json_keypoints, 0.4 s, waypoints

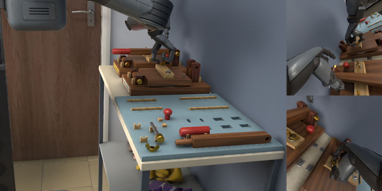R 563 41 892, -16 4 -99, 96 -24 -17, 7, tips 17 30 108, 25 63 109, 6 43 75, -13 40 66. L 652 234 979, 8 -19 -98, -38 90 -21, 56, tips 17 3 124, 28 -95 125, 6 -44 75, -13 -41 66. Base. Camera -91 -1167 1246, 41 85 -34, 91 -41 6
{"right": {"points": [582.7, 36.4, 1010.2, 550.5, 44.1, 894.1, 576.2, 37.7, 889.6], "thumb": [16.6, 29.7, 107.7], "index": [25.4, 62.7, 108.9], "middle": [5.6, 43.5, 74.8], "ring": [-13.1, 40.1, 66.3]}, "left": {"points": [642.5, 257.2, 1096.0, 637.4, 268.1, 970.7, 666.4, 199.9, 986.5], "thumb": [16.8, 2.8, 123.6], "index": [28.0, -95.1, 125.0], "middle": [5.6, -43.8, 75.0], "ring": [-13.2, -40.8, 66.4]}, "base": [0.0, 0.0, 0.000]}

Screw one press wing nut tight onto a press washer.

{"right": {"points": [579.5, 31.0, 1010.0, 552.8, 48.7, 893.7, 572.9, 35.3, 889.7], "thumb": [18.4, 30.8, 107.2], "index": [25.4, 62.0, 108.3], "middle": [5.6, 43.5, 74.9], "ring": [-13.1, 40.1, 66.4]}, "left": {"points": [642.1, 257.3, 1095.9, 637.0, 268.2, 970.6, 666.0, 200.0, 986.5], "thumb": [17.3, 2.2, 123.6], "index": [28.5, -95.8, 124.9], "middle": [5.6, -43.9, 75.1]}}
